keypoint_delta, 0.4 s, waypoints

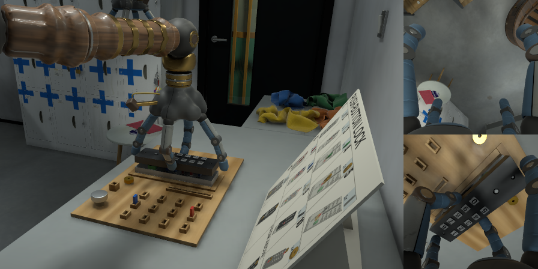R -48 341 764, -1 100 1, 32 -1 95, 53, tips 0 -36 178, 116 0 177, 0 36 179, -116 0 177. L -260 118 1331, 0 100 0, -7 0 -100, 195, tips 0 110 179, 110 0 179, 0 -110 179, -110 0 179. Camera 402, 1 34 94, 100 -3 0

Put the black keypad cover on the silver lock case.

R500510499504501515494501486t500511496i500500500m500483493r500500500 L500500500
